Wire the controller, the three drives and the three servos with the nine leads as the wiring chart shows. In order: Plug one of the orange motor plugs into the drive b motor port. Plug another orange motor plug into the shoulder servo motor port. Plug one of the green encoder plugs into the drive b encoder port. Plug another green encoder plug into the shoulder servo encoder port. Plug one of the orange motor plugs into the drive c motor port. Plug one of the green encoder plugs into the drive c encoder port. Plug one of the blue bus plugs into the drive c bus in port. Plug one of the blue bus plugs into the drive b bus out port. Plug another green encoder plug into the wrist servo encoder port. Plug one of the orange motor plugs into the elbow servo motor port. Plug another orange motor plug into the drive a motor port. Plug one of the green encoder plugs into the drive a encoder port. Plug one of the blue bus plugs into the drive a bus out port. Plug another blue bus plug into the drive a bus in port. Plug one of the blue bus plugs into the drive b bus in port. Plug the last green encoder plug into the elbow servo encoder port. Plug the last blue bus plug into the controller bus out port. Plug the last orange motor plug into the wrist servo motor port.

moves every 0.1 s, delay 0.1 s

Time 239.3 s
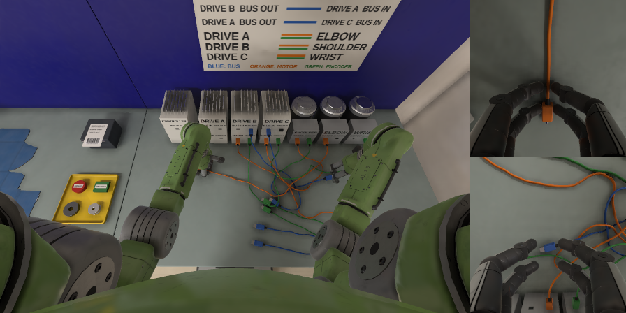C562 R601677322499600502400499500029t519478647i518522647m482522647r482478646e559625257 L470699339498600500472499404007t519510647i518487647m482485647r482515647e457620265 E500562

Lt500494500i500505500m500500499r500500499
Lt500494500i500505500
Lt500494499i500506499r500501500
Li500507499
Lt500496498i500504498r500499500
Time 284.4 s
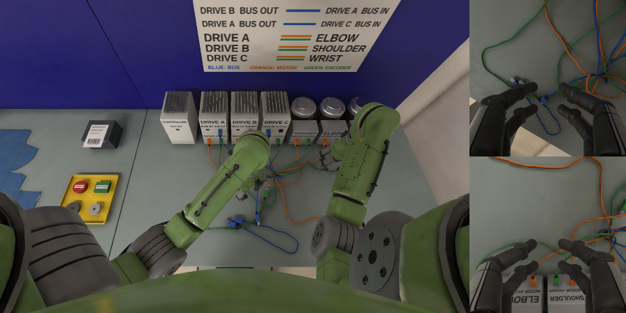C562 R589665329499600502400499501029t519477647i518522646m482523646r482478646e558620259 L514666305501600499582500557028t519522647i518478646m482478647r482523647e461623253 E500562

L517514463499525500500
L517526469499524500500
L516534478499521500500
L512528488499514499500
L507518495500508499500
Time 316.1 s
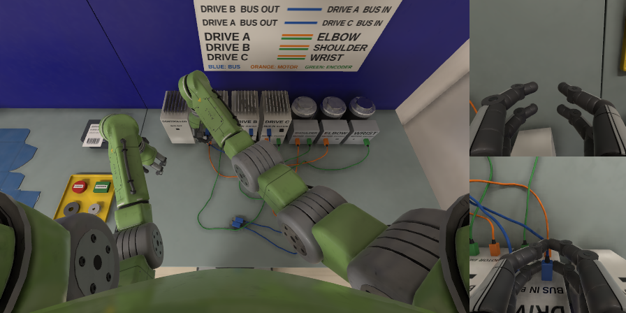C562 R474673363502600497400502497000t518498646i518507647m482512646r482486646e516609299 L426676330501600502402500518028t519522646i518478646m482477647r482522646e450622255 E500562

Rt500481501i500516500m500510501r500492500
Rt500480502m500512501r500492500
Rt500483502r500492500
Rt500493500m500504500r500497500
Rt500501500
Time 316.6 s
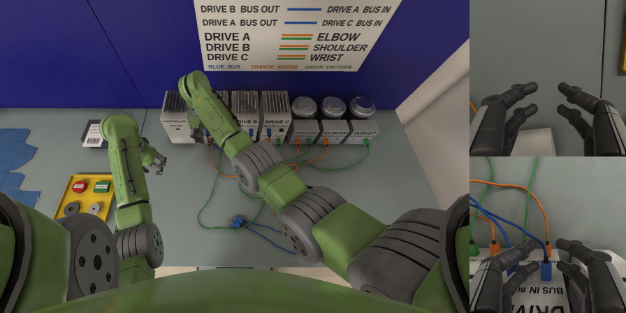C562 R474673363502600497400502497028t518476647i518520647m482522647r482478647e516609300 L426676330501600502402500518028t519522646i518478646m482477647r482522646e450622256 E500562

R501493497501500500500m500499500r500501500
R501484493t500504500
R501478480501500500500r500501500
R501476463501499500500
R505482454500493500500
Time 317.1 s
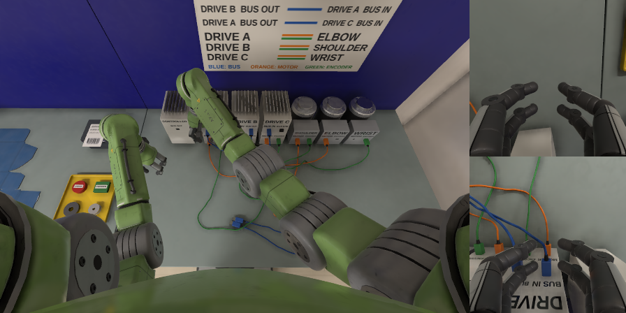C562 R474667359501600499400501497028t518478647i518522647m482523647r482477647e517611295 L426676330501600502402500518028t519522646i518478646m482477647r482522646e450622255 E500562

R509491454499484500500
R512499458499478499500
R514503461499476499500
R516505465499475500500
R516506467500474500500
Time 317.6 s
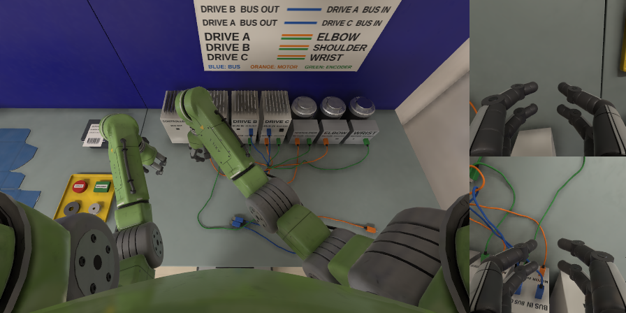C562 R478663337501600501405501468028t518478647i518522647m482522647r482477647e525618278 L426676331501600502402500518028t519522646i518478646m482477647r482522646e450622256 E500562

R515507467500473500500
R515508468499473500500
R514509468499473500500
R513510469500474500500
R511513469500474500500
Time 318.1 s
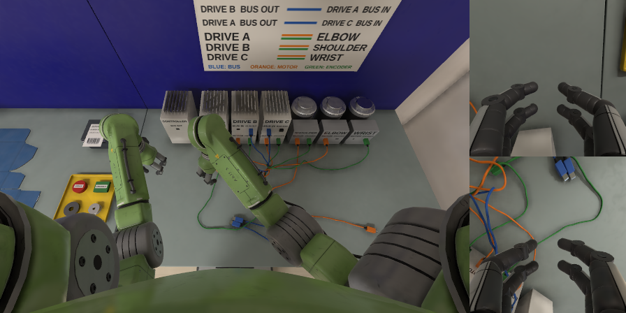C562 R486667319499600501432501426028t518478647i518522647m482522647r482477647e536623263 L426676331501600502402500518028t519522646i518478646m482477647r482522646e450622256 E500562

R509516468499475500500
R506520467499476500500e519505478
R504523467500478500500e518505480
R502520473500483500500
R501514481499490501500
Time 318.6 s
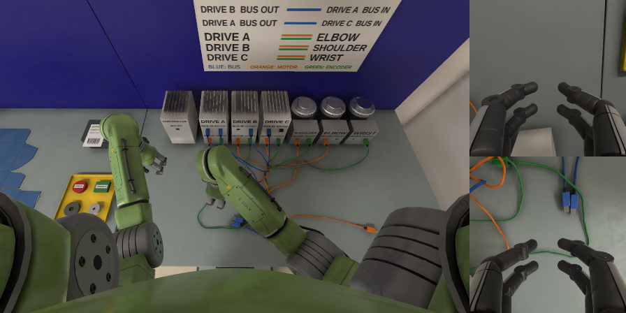C562 R490676302499600501472501404028t518478647i518522647m482522647r482477647e547626250 L426676331501600502402500518028t519522646i518478646m482477647r482522646e449622257 E500562

R500507490499496501500
R500503496500499500500
hold
hold
B499499500
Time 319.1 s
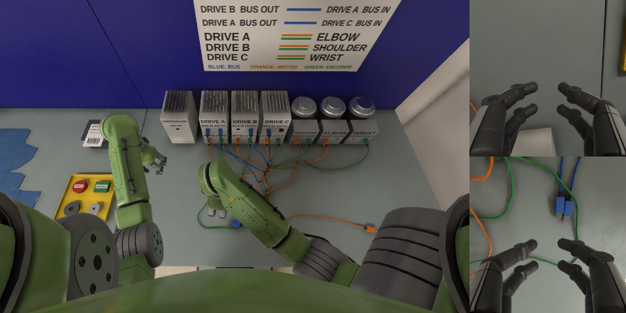C562 R490681297498600501482500402028t518478647i518522647m482522647r482477647e549627247 L426676331501600502402500518028t519522646i518478646m482477647r482522646e449622257 E500562

R501499499 B494491500
B487478500
B481468500
B480466500
B483473500
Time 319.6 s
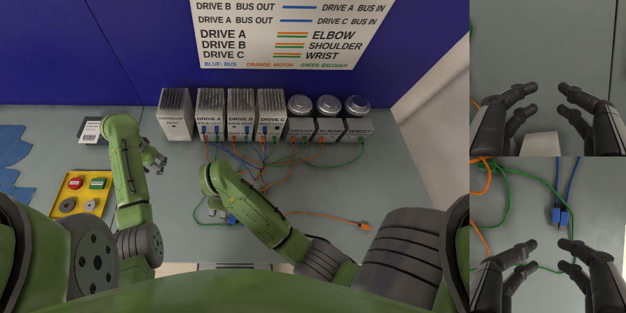C562 R492680296499600500482500402028t518478647i518522647m482522647r482477647e553627245 L428676330501600502402501518028t519522646i518478646m482477647r482522646e453622254 E500562

B492487500
hold
hold
hold
hold
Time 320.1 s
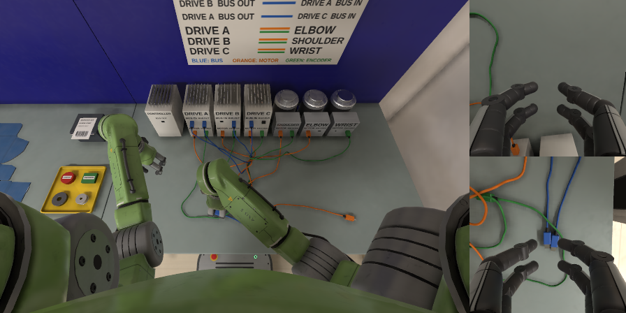C562 R489680298498600501482500402028t518478647i518522647m482522647r482477647e548628249 L425676331500600503402500518028t519522646i518478646m482477647r482522646e448623258 E500562

hold
hold
hold
hold
hold
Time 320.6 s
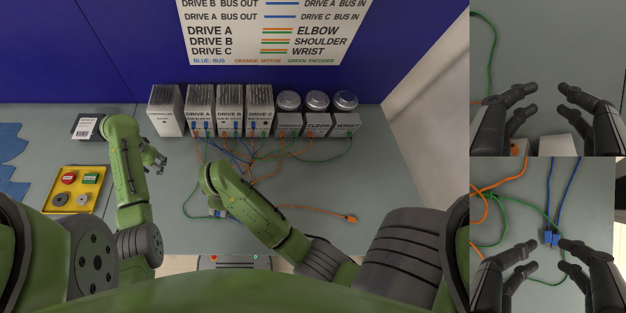C562 R490680298498600501482500402028t518478647i518522647m482522647r482477647e548628248 L426675331500600503402500518028t519522646i518478646m482477647r482522646e448622257 E500562

R489506501500502499500t500502500i500497500m500498500r500502500 L483502499
R482512500500504499500t500503499i500495499m500495499r500505499 L469501495
R477517499500506499500t500514495i500480493m500480493r500520493 L457500492
R475520499500508500500t500502500i500498500m500497500r500503500 L449500491
R477522499500508500500t500509497i500486495m500486495r500513495 L444501491
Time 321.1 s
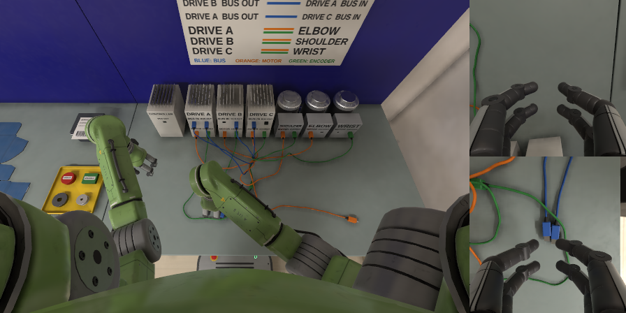C562 R485684297500600500478500403023t518480646i518519646m482520646r482480646e545629250 L417676329501600502402501518028t519522646i518478646m482477647r482522646e447623258 E500562

R482523499500506500500t500494503i500508504m500508504r500492504 L443502491
R490521499i500506502m500506502 L443501491
R497518499500501501500 L446501491
R501514499r500496501 L461500493500500501500
R502509498 L477499495
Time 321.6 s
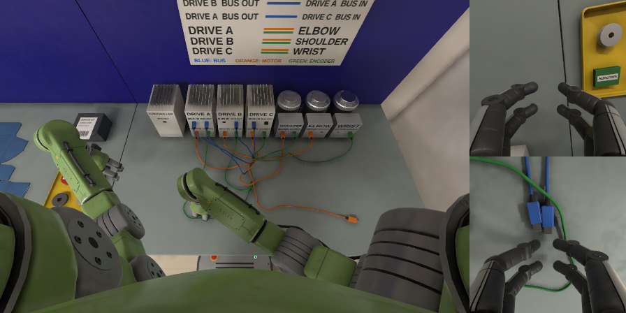C562 R476697297501600500468500405018t518482646i518516646m482516646r482483647e539633254 L384678325502600502402501518028t519522646i518478646m482477647r482522646e435622266 E500562

R504503498 L491498497
R507500497
R508500497
R508500497
hold
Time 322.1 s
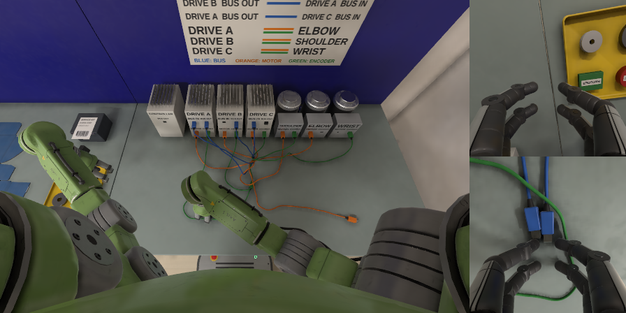C562 R477699297500600500468500405020t518481647i518518646m482518646r482482647e541634253 L378678324501600502402501518028t519522646i518478646m482477647r482522646e431622268 E500562

hold
hold
R502499498t500505500i500495500m500496500r500505500
R503499497 L501499499
R503499497t500505500m500496500r500505500
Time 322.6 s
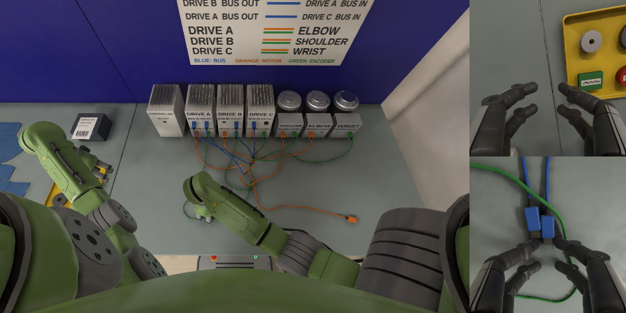C562 R479699296500600500468500405019t518482647i518517646m482517646r482482647e542634252 L378678324501600502402501518028t519522646i518478646m482477647r482522646e431622268 E500562

Rt500505500i500495500m500495500r500505500
Rt500505500i500495500m500495500r500505500
Rt500501500i500499500r500505500
Ri500500499m500495500r500505500
Ri500500499m500495500r500505500
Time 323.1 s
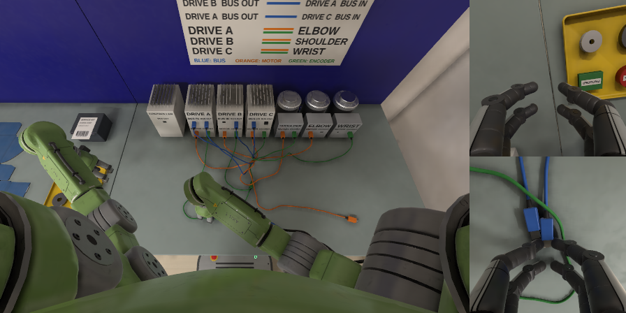C562 R479699296500600500468500405009t518488647i518513647m482511647r482489647e543634252 L377678324501600502402501518028t519522646i518478646m482477647r482522646e431622268 E500562

Rm500495500r500505500
Rm500495500r500505500
Rm500494500r500506500
Rm500493499r500506499
Rt500507497i500491497m500489495r500511495
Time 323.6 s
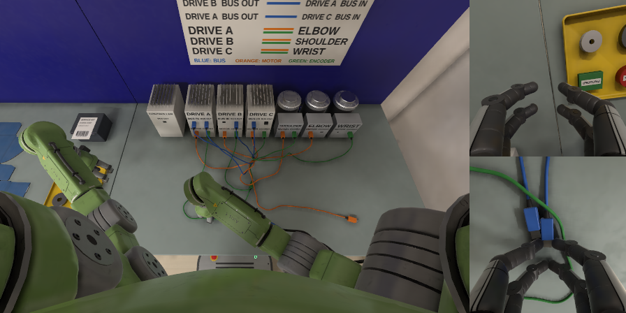C562 R479699296500600500468500405010t518487647i518513647m482507648r482494648e543634252 L377678324501600502402501518028t519522646i518478646m482477647r482522646e431622268 E500562

Rt500520490i500474486m500472482r500528482
Rt500530482i500460474m500459468r500541467
Rt500531480i500458469m500457463r500544462
Rm500457464r500543463
R499499499i500458470
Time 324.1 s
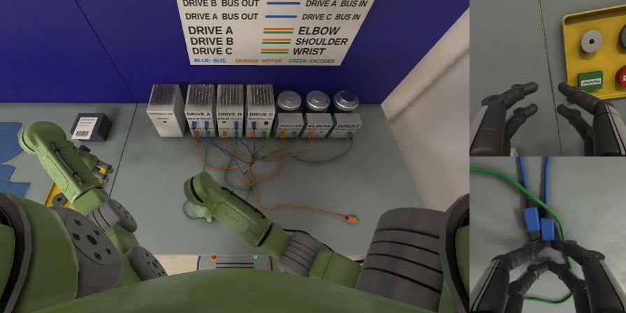C562 R479699296500600500468500405005t518491645i518511646m482505647r482496647e543634252 L377678324501600502402501518028t519522646i518478646m482477647r482522646e431622268 E500562

R494498501t501529482r500543464
R488497503500499500500
R481497504500498500500
R476498504500497500500
R474499505500496500500
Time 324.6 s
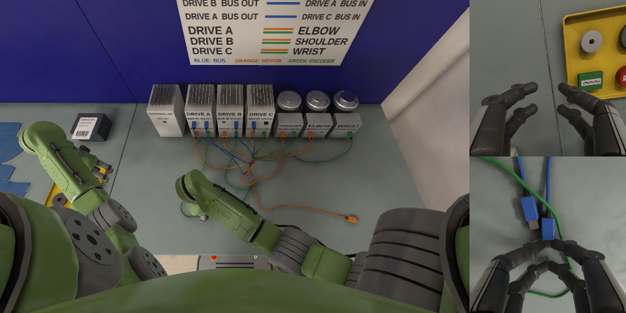C562 R472699298500600500470500405005t519491645i518512646m482505647r482496647e538633255 L377678324501600502402500518028t519522646i518478646m482477647r482522646e431622268 E500562

R475499505500496500500
R478500504500497501500
R482501503500498501500
R488501501
R493500500
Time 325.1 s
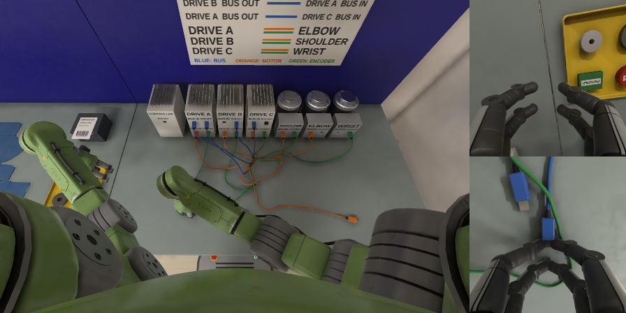C562 R460699300501600499475499403005t519491645i518512646m482505647r482496647e527631261 L378678324501600502402501518028t519522646i518478646m482477647r482522646e431622268 E500562

R497500500
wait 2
R501499499
hold
Rt500516492i500476487m500475485r500525485
Rt500501500i500499500m500499500r500501500
Rt500499500i500501500m500501500r500499500
Rt500499500i500501500m500501500r500499500
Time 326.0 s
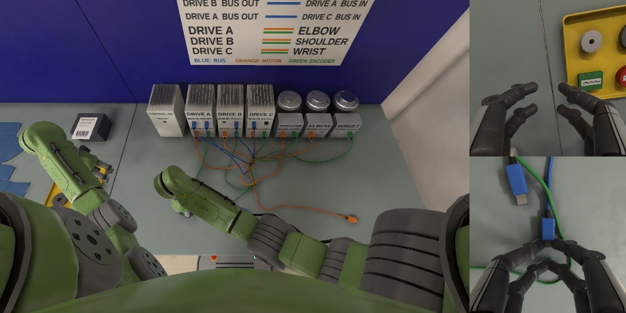C562 R459699300500600499475499403007t519490646i518513646m482506647r482495647e525631261 L378678324501600502402501518028t519522646i518478646m482477647r482522646e431622268 E500562

Rt500498499i500501499m500501499r500499499
Rt500498499i500502499m500501499r500498499
Rt500491500i500509500m500511499r500489499
Rt500488501i500511501m500514500r500484500
Rt500491501i500508501m500513500r500486500
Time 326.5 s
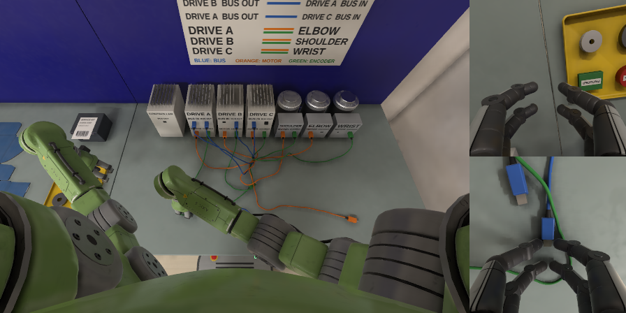C562 R459699300500600499475499403019t519483646i518518646m482512647r482489647e525631261 L378678324501600502402501518028t519522646i518478646m482477647r482522646e431622268 E500562

Rt500497500i500503500
Rt500501500i500499500r500497500
hold
hold
hold
R501494499
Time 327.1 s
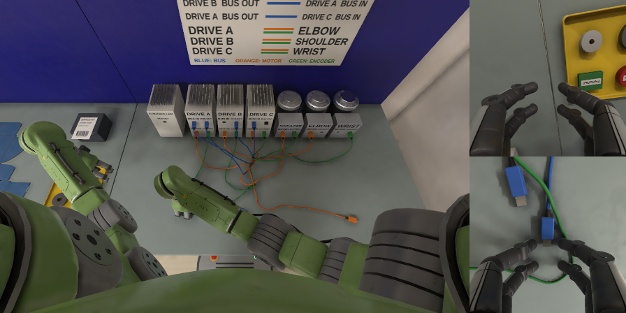C562 R459699300500600499475499403028t519478646i518522646m482522647r482478647e525631261 L378678324501600502402501518028t519522646i518478646m482477647r482522646e431622268 E500562

R501486499
R507479500501498500500
R518475501500495500500 L501499499
R528475502500493501500
R535478502500491501500
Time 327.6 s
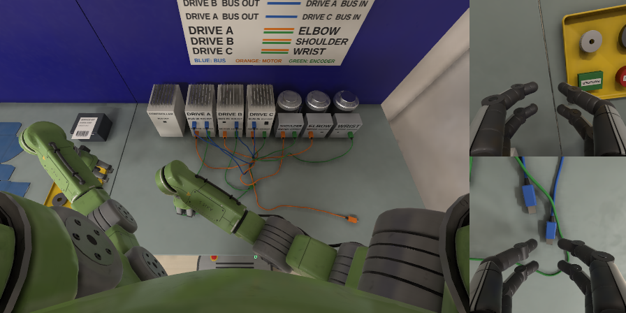C562 R464690301500600500480500402028t519478646i518522646m482522647r482478647e528629260 L378678324501600502402501518028t519522646i518478646m482477647r482522646e432622268 E500562

R538483502500490500500
R538485503500491500500
R532488503500493500500
R522491501500495500500
R513495500
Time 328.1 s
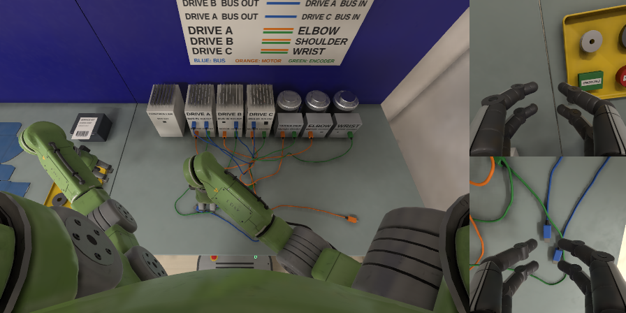C562 R481681303497600500495500400028t519478646i518522646m482522647r482478647e541628254 L377678324501600502402501518028t519522646i518478646m482477647r482522646e431622268 E500562

R506498500
hold
hold
hold
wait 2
R502500499
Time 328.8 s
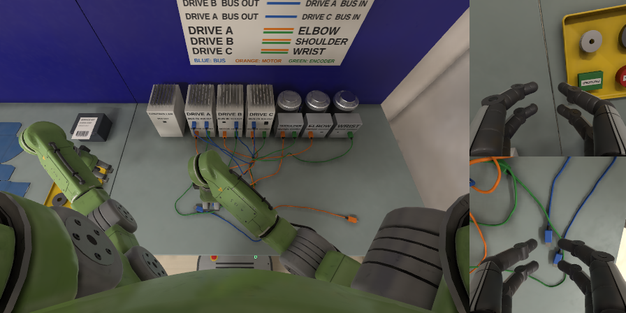C562 R483680303498600500496500400028t519478646i518522646m482522647r482478647e543628253 L377678324501600502402501518028t519522646i518478646m482477647r482522646e431622268 E500562

hold
hold
hold
R505510499500501500500e502501498
R509520500500502500500e505503497
R509527500500503500500
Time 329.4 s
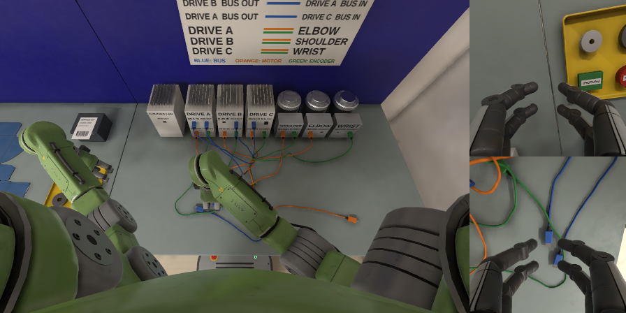C562 R484682303498600500495500400028t519478646i518522646m482522647r482478647e544628253 L377678324501600502402501518028t519522646i518478646m482477647r482522646e431622268 E500562

R507529500500504500500
R504526499
R502521499
R501514499
R501508499
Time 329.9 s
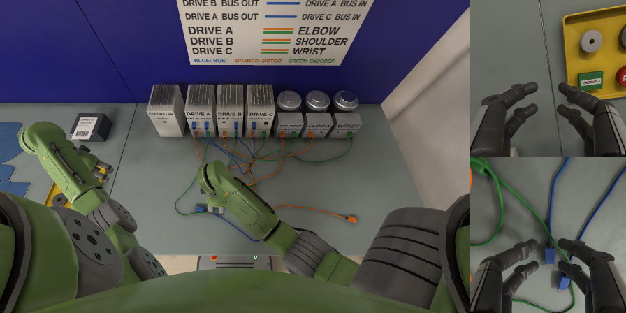C562 R487695303499600499491499400028t519478646i518522646m482522647r482478647e545632252 L377678324501600502402501518028t519522646i518478646m482477647r482522646e431622268 E500562

R501504499
hold
R505499498
R509499496
R510499496
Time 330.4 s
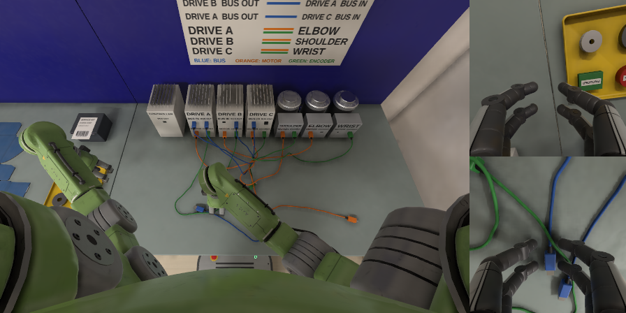C562 R487699303498600500491499400028t519478646i518522646m482522647r482478647e546633251 L377678324501600502402501518028t519522646i518478646m482477647r482522646e431622268 E500562

R509500496
hold
hold
R499500500
hold
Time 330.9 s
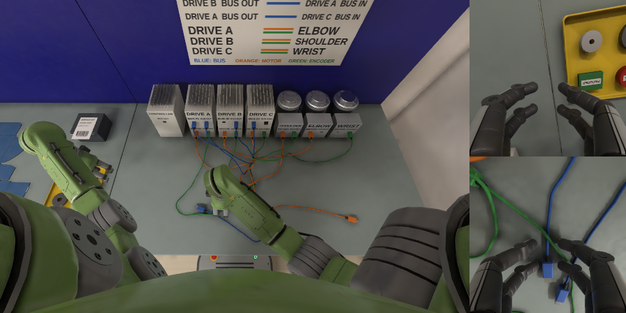C562 R491699302498600500491500400028t519478646i518522646m482522647r482478647e548633249 L377678324501600502402501518028t519522646i518478646m482477647r482522646e431622268 E500562

hold
R501499499
hold
hold
Rm500491500r500509500
Rm500483494r500517494
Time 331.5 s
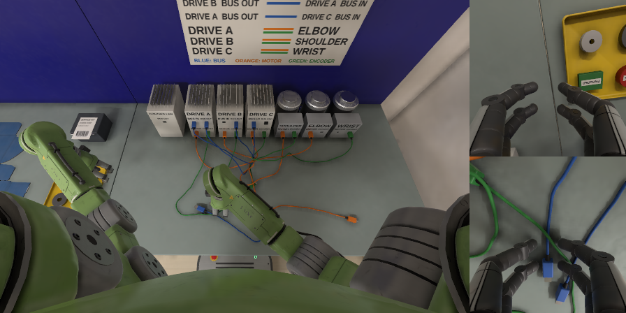C562 R490699302498600500491500400028t519478646i518522646m482522647r482478647e548633249 L377678324501600502402501518028t519522646i518478646m482477647r482522646e431622268 E500562

Rm500483493r500517493
Rm500483492r500517492
Rm500483492r500517492
hold
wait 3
R501492499
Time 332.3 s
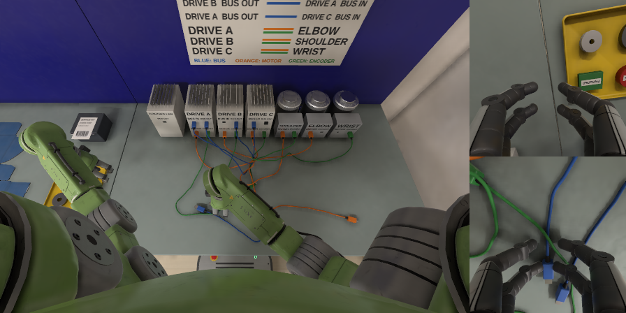C562 R490699302498600500491500400028t519478646i518522646m482514644r482486644e548633249 L377678324501600502402501518028t519522646i518478646m482477647r482522646e431622268 E500562

R500484500
R497477504500501500500
R494473510500504500500
R491476515500511500500
R489481519500519500500
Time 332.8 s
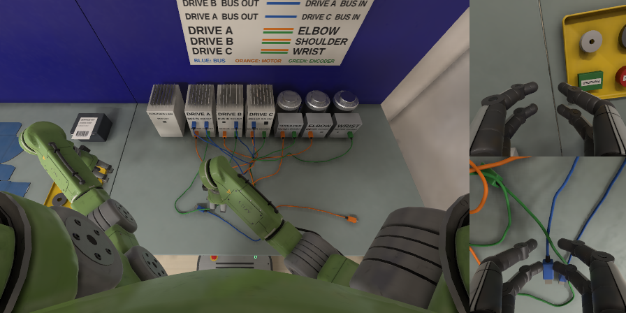C562 R488689305498600500486500401028t519478646i518522646m482514644r482486644e546630251 L377678324501600502402501518028t519522646i518478646m482477647r482522646e431622268 E500562

R491484520500524500500
R495485520500525500500
R499485518501526500500
R500484517501527500500
R502485517500527500500
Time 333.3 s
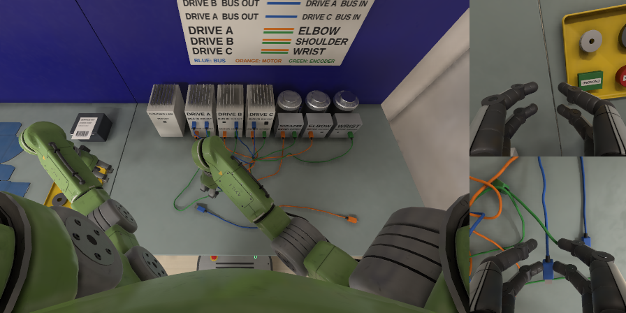C562 R485680316498600501443500418028t519478646i518522646m482514644r482486644e539628259 L377678324501600502402501518028t519522646i518478646m482477647r482522646e431622267 E500562

R503485517500526500500
R504485518500526500500
R504484518500526500500
R504483518500524500500
R504484518501521500500
